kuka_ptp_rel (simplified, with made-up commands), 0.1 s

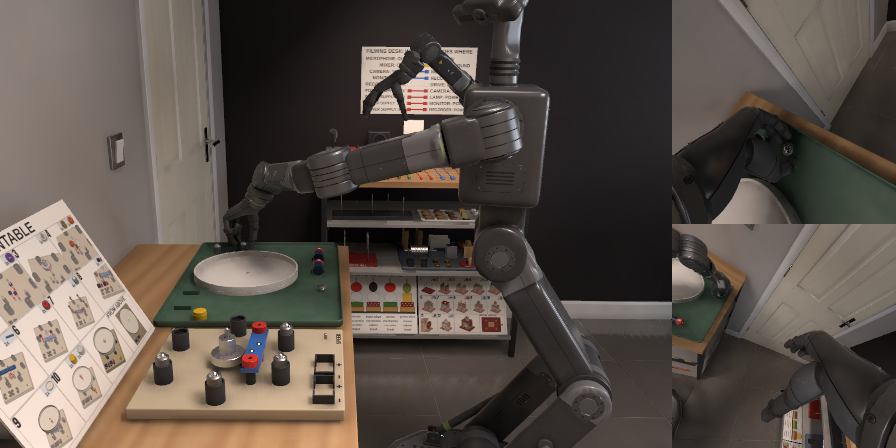R joints 72 87 -29 135 -88 96 -133, 307 -331 352, 0 0 -100, 100 0 0, 96, tips 15 -12 123, 21 106 124, 4 106 125, -13 107 122, -28 104 102. L joints 74 3 -90 48 53 -48 43, 641 -26 28, 0 0 -100, -96 26 0, 30, tips 15 -25 125, 24 -69 126, 6 -69 125, -10 -41 66, -21 -39 60. Torso joints 362. Base. Camera 40 1368 524, 23 -93 -28, -97 -24 1

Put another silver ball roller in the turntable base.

L: PTP_REL {A1 -0.14, A2 -0.05, A3 0.00, A4 -0.20, A5 -0.05, A6 0.17, A7 -0.08}
L: GRIP(29.7)
